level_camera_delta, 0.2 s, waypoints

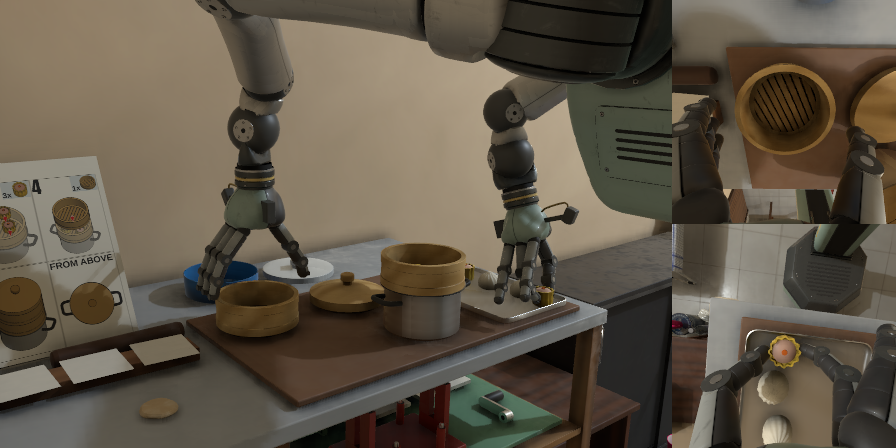R 352 391 1112, 22 94 -27, -67 -5 -74, 30, tips 0 -25 145, 23 99 132, 0 24 147, -23 101 131. L -121 343 1021, 0 100 0, 85 0 53, 126, tips 0 83 141, 23 -81 143, 0 -81 143, -23 -80 143. Base. Camera 432, 0 24 97, 100 -1 0

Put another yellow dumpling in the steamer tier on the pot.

R500499500500500500485t500503499i500495504m500496500r500497503 L500500500t500500500i500500500m500500500r500500500 B500500500
